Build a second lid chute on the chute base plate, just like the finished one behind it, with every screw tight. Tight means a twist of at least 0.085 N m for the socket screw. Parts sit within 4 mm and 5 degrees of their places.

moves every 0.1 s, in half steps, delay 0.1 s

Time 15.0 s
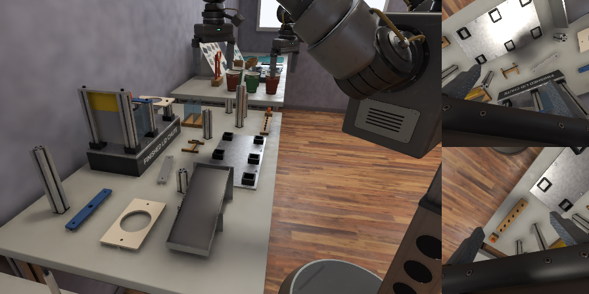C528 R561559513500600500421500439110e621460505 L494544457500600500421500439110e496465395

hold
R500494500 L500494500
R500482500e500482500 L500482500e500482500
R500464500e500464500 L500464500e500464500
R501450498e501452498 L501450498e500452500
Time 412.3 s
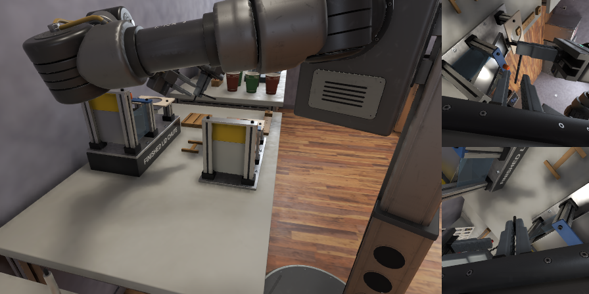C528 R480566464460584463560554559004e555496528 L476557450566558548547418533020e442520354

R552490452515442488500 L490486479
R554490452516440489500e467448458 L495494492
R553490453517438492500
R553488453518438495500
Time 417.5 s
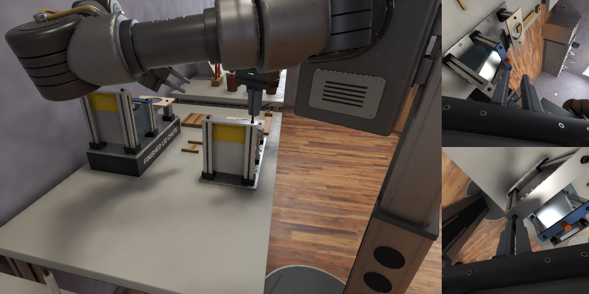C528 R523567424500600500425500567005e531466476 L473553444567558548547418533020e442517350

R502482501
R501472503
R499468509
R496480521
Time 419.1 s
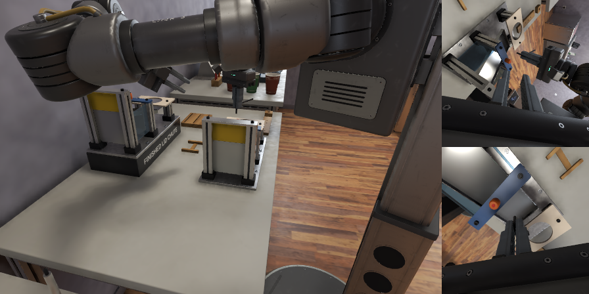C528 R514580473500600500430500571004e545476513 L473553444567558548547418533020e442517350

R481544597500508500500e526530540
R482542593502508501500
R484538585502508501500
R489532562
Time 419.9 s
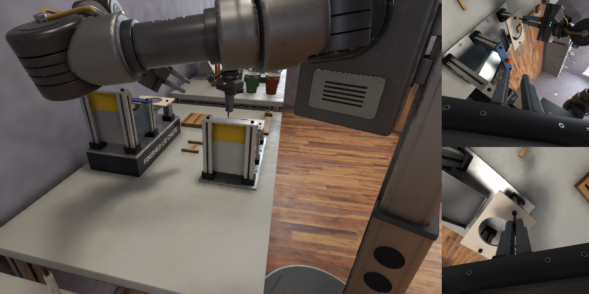C528 R508594502500600500437500577004e552487524 L473553445567558547547418533020e442517350

hold
R501502498497508501500
R501506498497516501500
R501512498500526500500
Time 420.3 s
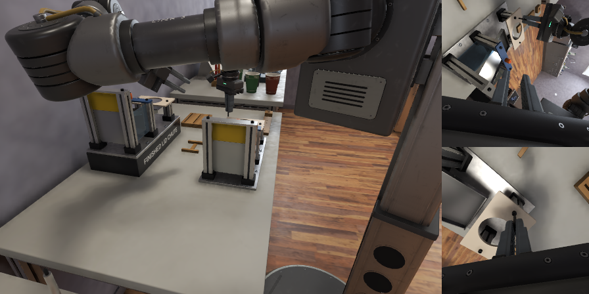C528 R508594502500600500438500578004e552487524 L473553444567558548547418533020e442517350

R500514496500530500500
R500510496500526500500
R499506497500518500500
R503506499500510500500
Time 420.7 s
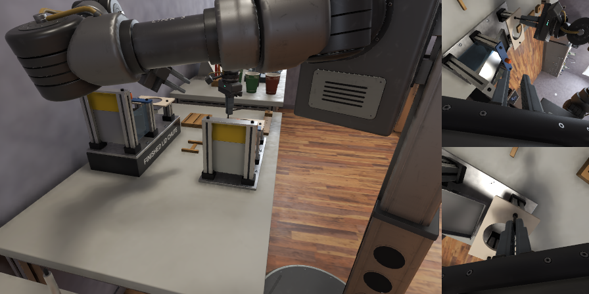C528 R508596501500600500454500589004e552490525 L473553444567558547547418533020e442517350

R503508499
R502506501
R502506501
R502506501
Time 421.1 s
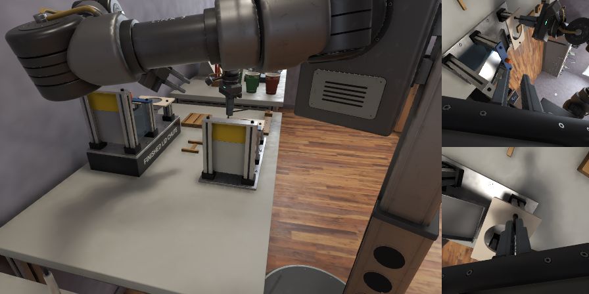C528 R508598501500600499458500591004e552492525 L473553444567558548547418533020e442517350

R502508501500502500500
R501504498500510500500
R501502498500522500500
R501502498498530499500
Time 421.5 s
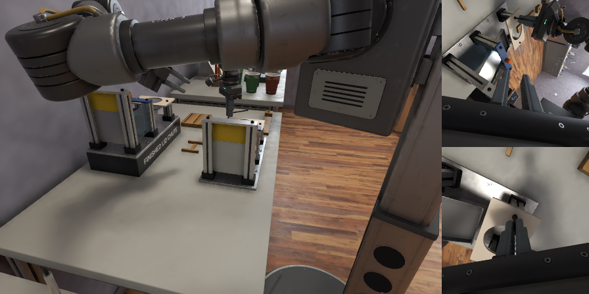C528 R508599501500600500460500592004e552493525 L473553444567558548547418533020e442517350

R501502498498532499500
R501502498500536500500
R501502498500538500500
R501502498500540500500e500502500
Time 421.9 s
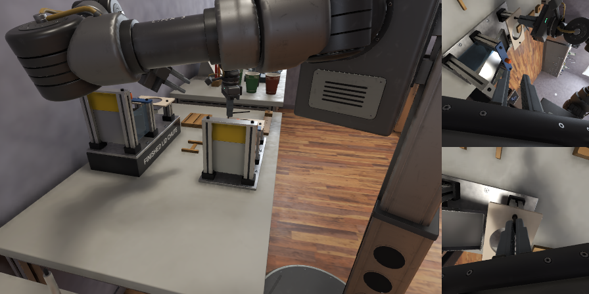C528 R509599501500600500481500598005e553494526 L473553444567558548547418533020e442517350

R501502498500540500500
R501502498500540500500
R501502498500536500500
R501502498500524500500
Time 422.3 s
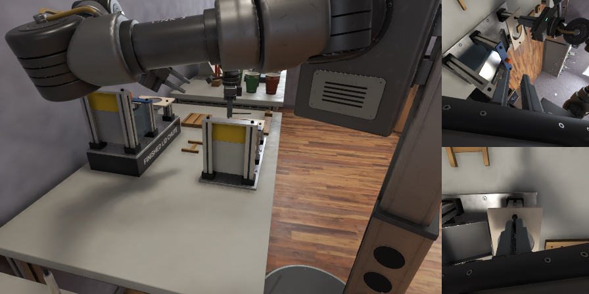C528 R509599501500600500508500600005e553495526 L473553444567558548547418533020e442517350

hold
hold
R502502501500488500500
R502502501500478500500
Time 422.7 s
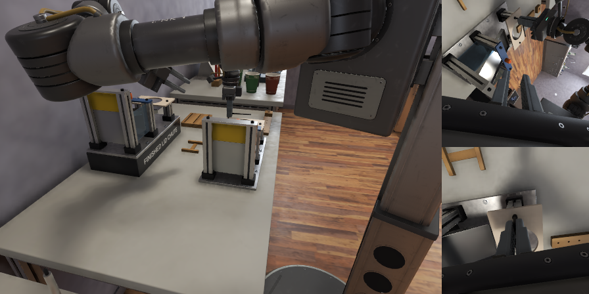C528 R509599501500600500517501599005e553496527 L473553444567558548547418533020e442517350

R502494501500482500500
R500486500
R500486500
hold
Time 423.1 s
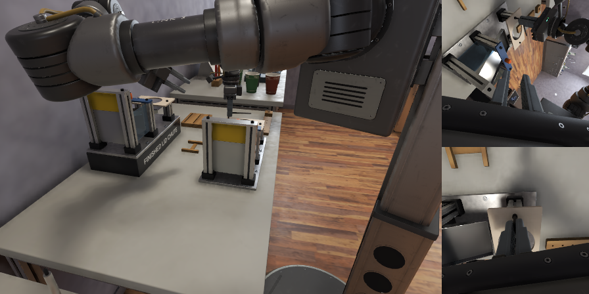C528 R509598501499600499506501600004e554494527 L473553445567558547547418533020e442517350

hold
hold
R498488499497502501500 L509504515
R498476496493508500500 L518510531498500503500
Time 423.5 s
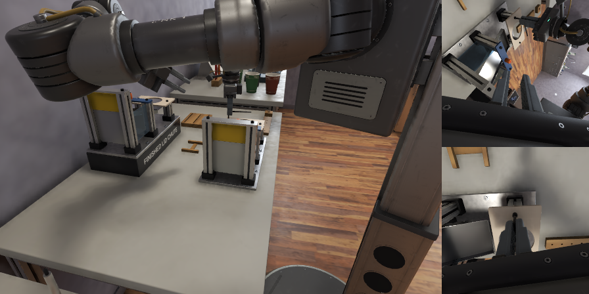C528 R509597501500600499507501600004e554494527 L473553445567558548547418533020e442517350

R494472494483518501500 L533518549496500507500
R492474490473528504500 L542524565495500508500
R487476487466540509500 L551528577493500507500
R481476485459548512500 L552528583494500510500
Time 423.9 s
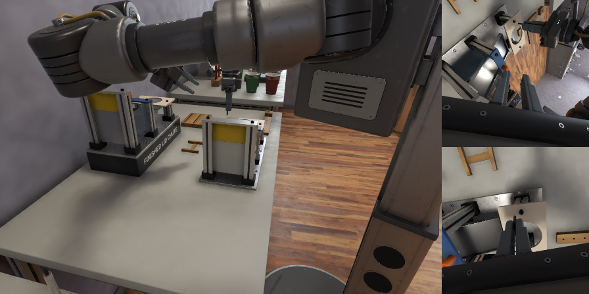C528 R507591499496599486521514597004e558493530 L480557455564562546551421535020e443519359

R477474483457550515500 L552528583494500510500
R475472484458550521500 L550528582494498510500
R475470487461550525500 L550528574495498508500
R474470488463550529500 L547530568495500508500
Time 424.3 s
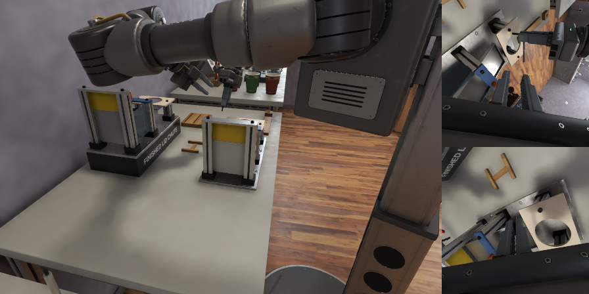C528 R502586496475590463549544575004e572500540 L491563472560568542555427539020e446520379

R478472491468546527500e576546529 L542534553
R481478493475540524500e564538519 L536536537
R484482495483528520500 L527534522
R487488494490518512500 L520526513
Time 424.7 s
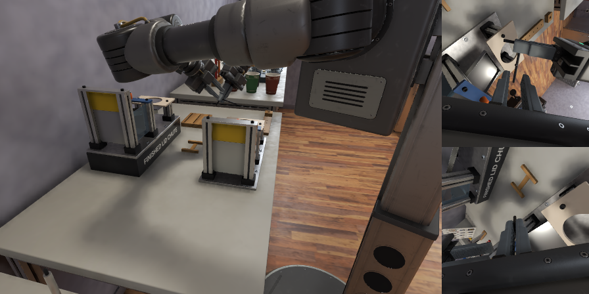C528 R498580494448574458558567546004e588509546 L500570483558571541558429541020e452522392

R493496496496508507500 L511516505
hold
hold
L500498500
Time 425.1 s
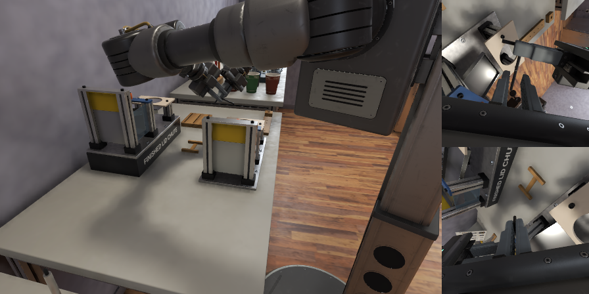C528 R497579494442570458557571541004e592513547 L501573484558570541558429541020e454524394

hold
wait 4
L510510506499498502500
L519522512
L524528515
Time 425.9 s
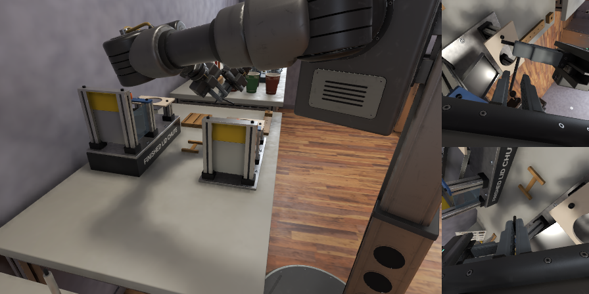C528 R497579494443571458557571541004e592513547 L503574485557571541558430541020e454525395

L517524513
L512514508
hold
hold
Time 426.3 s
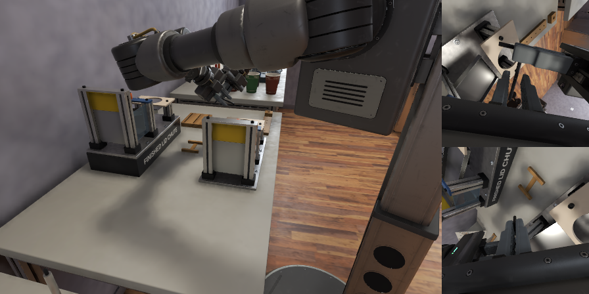C528 R497580494443570458557571541004e592513547 L506579487557571541558430542020e456528398

L498500499500500500480
L500500500
hold
hold
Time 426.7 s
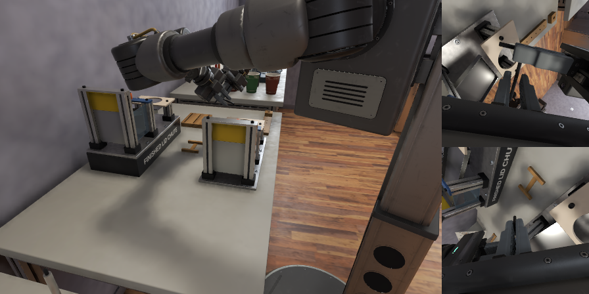C528 R497579494443571458557571541004e592513547 L506579487557571541558430542008e457528398

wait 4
R500500500500500500516
hold
hold
hold
